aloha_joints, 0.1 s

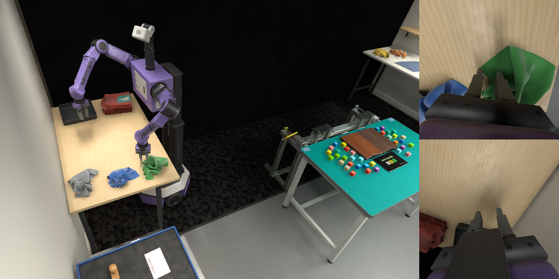R joints 133 2 26 92 -12 -57 -64, 525 -97 998, 0 0 -100, 91 42 0, 34. L joints 146 62 -14 136 54 45 -66, 282 341 842, 0 0 -100, -88 47 0, 28. Torso joints 810. Base. Camera 761 1651 2219, -47 -60 -65, -83 56 8
[2.541, 1.079, -0.246, 2.371, 0.951, 0.779, -1.158, 0.30, 2.324, 0.039, 0.458, 1.598, -0.213, -0.989, -1.113, 0.36, 0.810, 0.000, 0.000, 0.000]

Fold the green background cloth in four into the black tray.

[2.452, 1.117, -0.196, 2.336, 0.893, 0.785, -1.141, 0.30, 2.324, 0.039, 0.458, 1.598, -0.213, -0.989, -1.113, 0.36, 0.810, 0.000, 0.000, 0.000]
